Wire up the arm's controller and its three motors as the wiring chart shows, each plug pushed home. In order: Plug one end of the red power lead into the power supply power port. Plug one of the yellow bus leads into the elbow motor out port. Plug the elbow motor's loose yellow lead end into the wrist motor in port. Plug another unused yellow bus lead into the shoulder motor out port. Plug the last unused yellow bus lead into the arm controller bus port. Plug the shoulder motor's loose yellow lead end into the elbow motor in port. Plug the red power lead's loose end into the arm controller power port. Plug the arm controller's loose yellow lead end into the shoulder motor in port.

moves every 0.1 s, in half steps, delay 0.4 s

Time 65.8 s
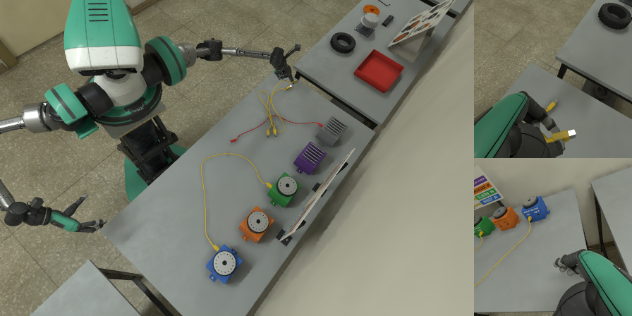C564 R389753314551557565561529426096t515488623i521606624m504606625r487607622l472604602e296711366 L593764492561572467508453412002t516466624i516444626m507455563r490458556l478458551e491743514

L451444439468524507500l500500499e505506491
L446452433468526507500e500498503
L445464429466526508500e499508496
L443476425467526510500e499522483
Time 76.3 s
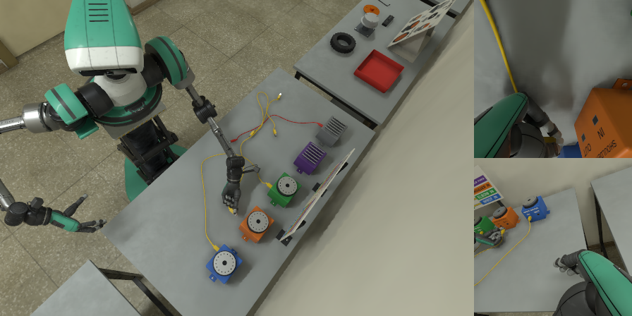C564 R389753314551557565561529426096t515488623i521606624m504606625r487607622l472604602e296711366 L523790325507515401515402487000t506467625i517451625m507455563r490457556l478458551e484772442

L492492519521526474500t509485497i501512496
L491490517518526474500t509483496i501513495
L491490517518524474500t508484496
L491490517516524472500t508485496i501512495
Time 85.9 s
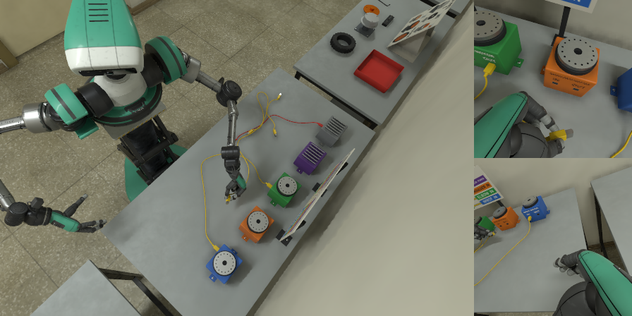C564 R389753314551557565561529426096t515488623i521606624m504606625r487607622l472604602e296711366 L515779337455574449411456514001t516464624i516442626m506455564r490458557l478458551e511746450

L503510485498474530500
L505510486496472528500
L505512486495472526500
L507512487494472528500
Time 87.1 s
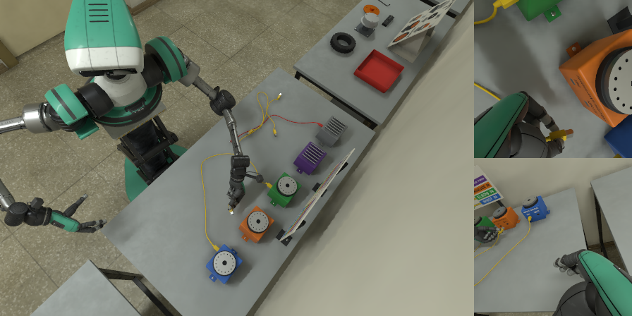C564 R389753314551557565561529426096t515488623i521606624m504606625r487607622l472604602e296711366 L518785327460539417458412478001t516464624i516441626m506455564r490458557l478458551e505754443

L505512496483472523500e486520518
L504510495482472519500
L504510495480472520500
L507512492482478516500
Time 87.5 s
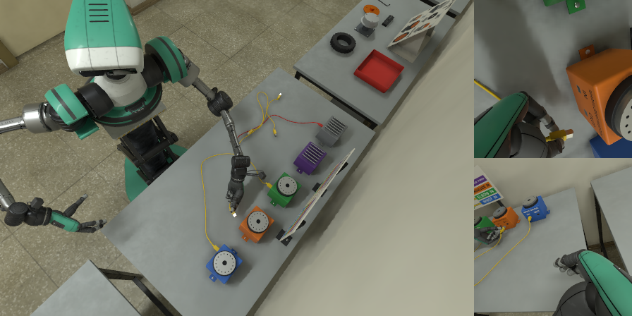C564 R389753314551557565561529426096t515488623i521606624m504606625r487607622l472604602e296711366 L520786325471524407479404482001t516464624i516442626m506455564r490458557l478458551e502758445

L515516486490486510500
L516514485
L511506491498498501500
hold
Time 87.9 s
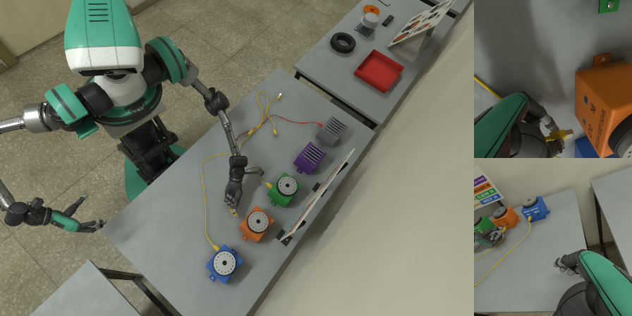C564 R389753314551557565561529426096t515488623i521606624m504606625r487607622l472604602e296711366 L522788324488509401496400492001t516464624i516442626m506455564r490458557l478458551e498763448

hold
hold
L500500500
Li501508497r500499500
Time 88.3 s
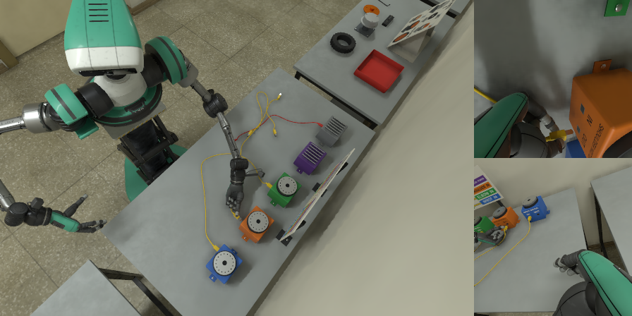C564 R389753314551557565561529426096t515488623i521606624m504606625r487607622l472604602e296711366 L524790322491505401499400495001t516464624i516442626m506455564r490458557l478458551e496764446

L502500496502498506500t502492497i502509496m500500499r500499499
L504500495506494511500t502491497
L505500494506494511500i501508497
L508500494
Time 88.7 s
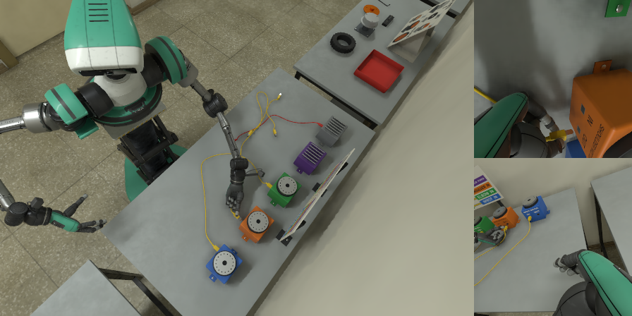C564 R389753314551557565561529426096t515488623i521606624m504606625r487607622l472604602e296711366 L524790322491505401499400495001t516464624i516442626m506455564r490458557l478458551e496764447

L511498491
L511498489
L513498487
L515496486
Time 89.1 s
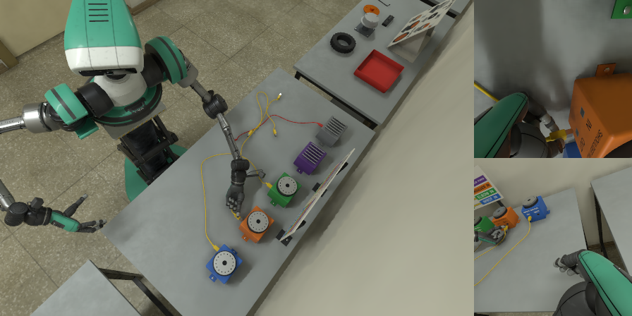C564 R389753314551557565561529426096t515488623i521606624m504606625r487607622l472604602e296711366 L525791321494508400505400492001t516464624i516442625m506455563r490457556l478458551e496764444

L514496489t502489497i502510497
Lt502487496i502513496
L506498495t504486495i503515494
Lt504485495i503518493
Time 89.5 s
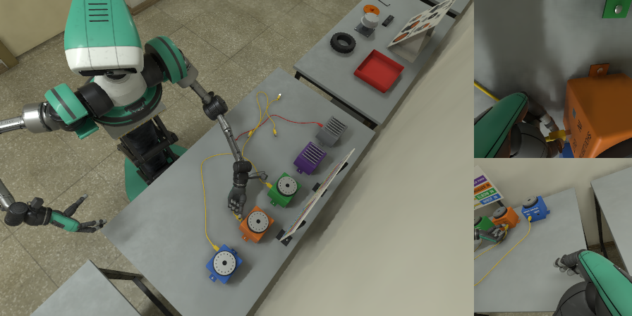C564 R389753314551557565561529426096t515488623i521606624m504606625r487607622l472604602e296711366 L528790319494508400505400492001t515464624i516442625m506455563r490457556l478458551e496762441

Lt505483494i504520492
L503498498t503489497i502512496
L502498499t501498500i500502500
L494500505496502498500t499501500i498499500
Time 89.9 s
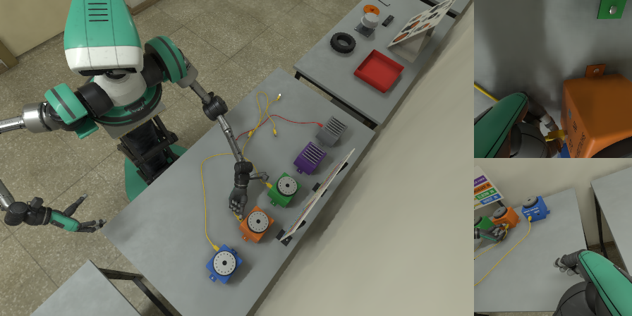C564 R389753314551557565561529426096t515488623i521606624m504606625r487607622l472604602e296711366 L528790318494508401505400492000t514463624i516441625m506455563r490457556l478458551e496761440

L475504514490504497500t499502500i499499500
L467506520488506497500t499502499i499498499
L477504515t499502499i499498499
L492500506496502498500t500506500i499495500m500501503r500501502l500501501
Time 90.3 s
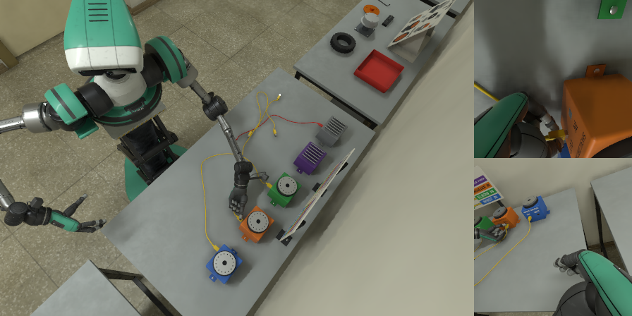C564 R389753314551557565561529426096t515488623i521606624m504606625r487607622l472604602e296711366 L528790318494508400505400492001t515463624i516440626m506455563r490457556l478458551e496762440

Li499495501m500500505r500503503l501503503
Lt501497501i500502501m500501511r500502510l501502508
Lt501495500r500501508
Li501507500l500500505
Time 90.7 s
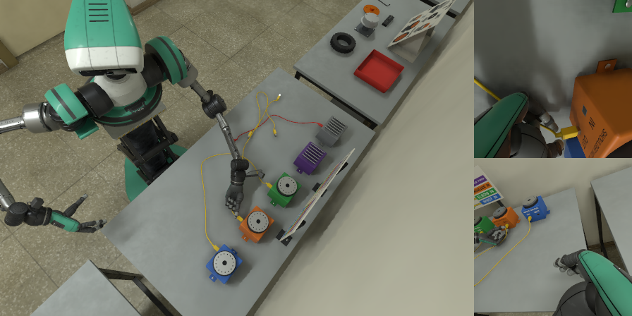C564 R389753314551557565561529426096t515488623i521606624m504606625r487607622l472604602e296711366 L524791321491502400503400498004t514466623i516438625m506455563r490457556l478458551e495765446

Lt500495500i501508499
Li501508499
Li501508499
Lt500502500
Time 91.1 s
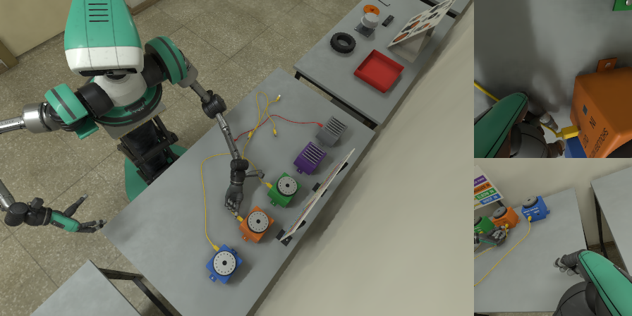C564 R389753314551557565561529426096t515488623i521606624m504606625r487607622l472604602e296711366 L524791321491502400503400498004t515466624i515437626m506457573r490460565l479461559e495765446

Lt501494498i501507498
Lt501488497i502511496m500500497r500500497l501500497
Lt501488497
L502498499m500500497r500500497
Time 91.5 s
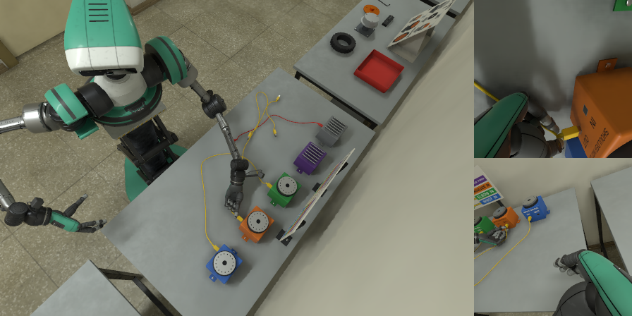C564 R389753314551557565561529426096t515488623i521606624m504606625r487607622l472604602e296711366 L524791321491502400503400498000t515464625i516442626m506457574r490460566l479461560e495765446

L506498495m500500497r500500497l501500497
L513498490t501490497i501509497m500500497
L516496488t502488496i501510496m500500497r500500497
L519494485t503487496i502512496m500500497r500499497l500500498
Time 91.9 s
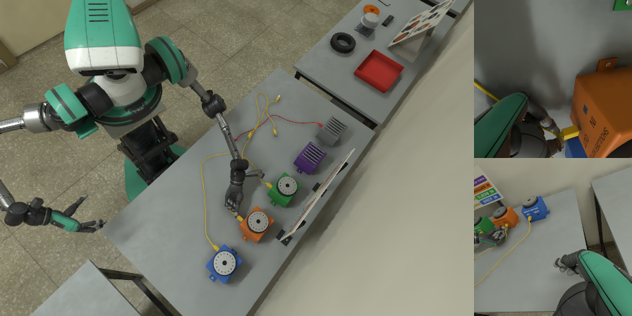C564 R389753314551557565561529426096t515488623i521606624m504606625r487607622l472604602e296711366 L523791321491502400503400498000t515463625i517446625m506457571r490460563l479461557e495765446

L522494486t504486495i502514495m500500497l500500498
L519496485t504484494i503516493m500500497r500499497l500499498
L517494489t505483493i503518492m500500497
Lm500499498r500499498l500499499
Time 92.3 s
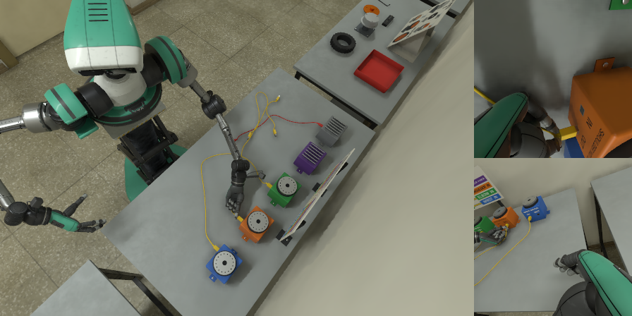C564 R389753314551557565561529426096t515488623i521606624m504606625r487607622l472604602e296711366 L524791320490502400503400498000t512461624i516446625m507457568r490460561l479461555e495765444

Lm500499498l500499499
Lm500499499r499499499
hold
L512494493t505485495i503516494
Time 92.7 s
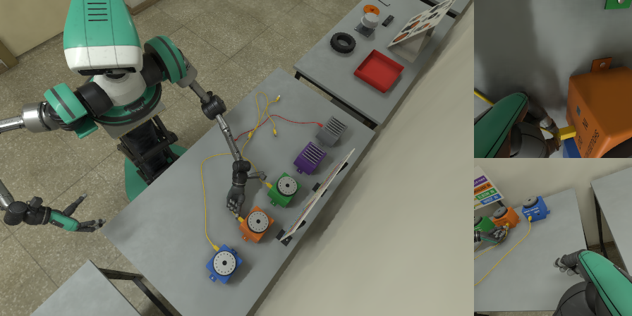C564 R388753314551557565561529426096t515488623i521606624m504606625r487607622l472604602e296711366 L525791319490502401503400497000t512459623i516446625m507456564r490459557l479460552e495764442

L506494501t504496498i501506497m500500502r500500503l500500502
L501494504t503508501i499493500m500501507r500501504l500501503
L500494503t503514501i499488500m500501510r500501508l501502507
L503496513t502507501i499495500l501501505e508500517
